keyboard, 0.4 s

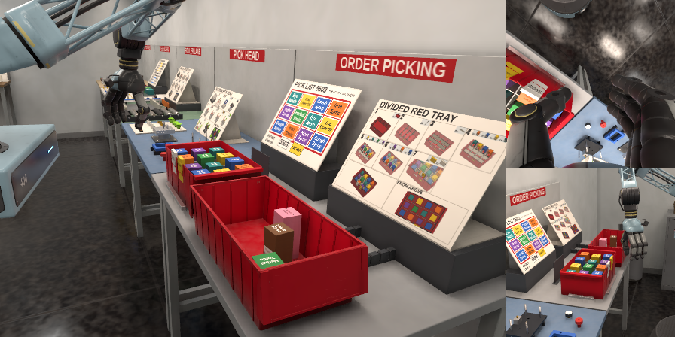R -427 253 1264, -11 99 5, -90 -12 42, 69, tips 0 -47 176, 30 45 178, 0 45 178, -30 45 178. Base. Camera 508, 1 31 95, 100 -2 0

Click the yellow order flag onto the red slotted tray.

esc
